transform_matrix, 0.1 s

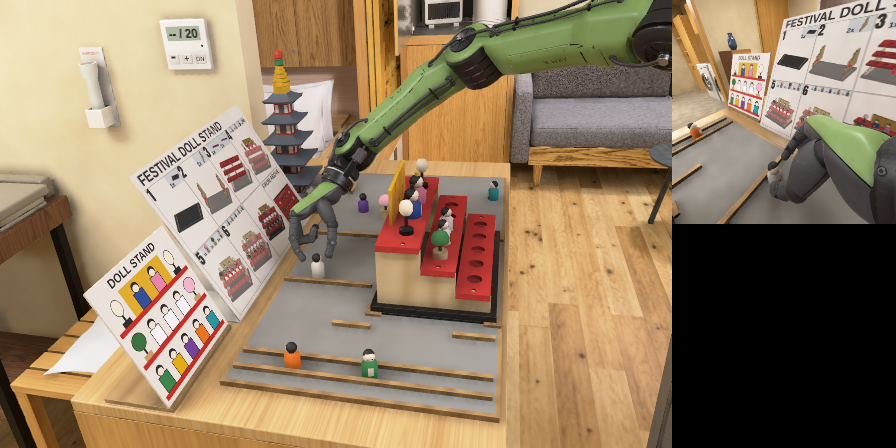R 340 -646 52, 37 48 -80, 79 -62 -1, 20, tips 15 22 124, 16 72 125, 6 44 74, -10 40 66. Base. Camera 972 92 592, -61 -65 -45, -70 71 -7
matrix: 0.496 0.788 0.366 0.340 0.626 -0.616 0.478 -0.646 0.602 -0.007 -0.799 0.052; gripper: 0.020; thumb: 0.015 0.022 0.124; index: 0.016 0.072 0.125; middle: 0.006 0.044 0.074; ring: -0.010 0.040 0.066
base: 0.000 0.000 0.000

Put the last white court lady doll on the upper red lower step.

matrix: 0.516 0.777 0.361 0.347 0.641 -0.630 0.438 -0.637 0.567 0.005 -0.823 0.039; index: 0.015 0.072 0.125; middle: 0.006 0.044 0.073
